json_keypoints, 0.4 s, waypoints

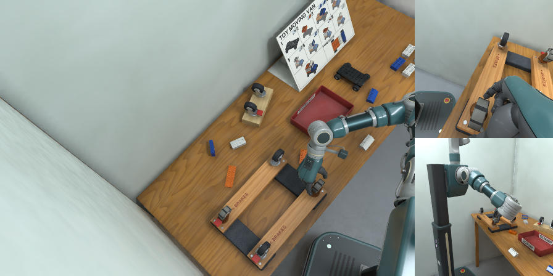R 298 -185 108, -38 8 -92, 37 92 -7, 48, tips 15 3 125, 15 89 126, 6 43 74, -10 40 65, -21 39 59. Base. Camera 358 271 1413, 28 -34 -90, -91 -38 -14
{"arm": {"points": [343.6, -194.8, 219.0, 285.2, -217.0, 111.0, 310.7, -153.8, 105.8], "thumb": [15.0, 2.7, 125.2], "index": [14.7, 88.8, 126.4], "middle": [6.0, 43.4, 73.6], "ring": [-10.1, 40.0, 65.2], "little": [-21.2, 39.0, 59.0]}, "base": [0.0, 0.0, 0.000]}

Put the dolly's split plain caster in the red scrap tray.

{"arm": {"points": [340.3, -193.7, 210.7, 285.4, -207.5, 101.9, 304.2, -161.0, 98.2], "thumb": [15.1, 17.8, 124.2], "index": [15.3, 76.5, 125.3], "middle": [6.0, 43.4, 75.0], "ring": [-10.1, 40.0, 66.2], "little": [-20.7, 39.0, 59.1]}, "base": [0.0, -0.1, 0.000]}
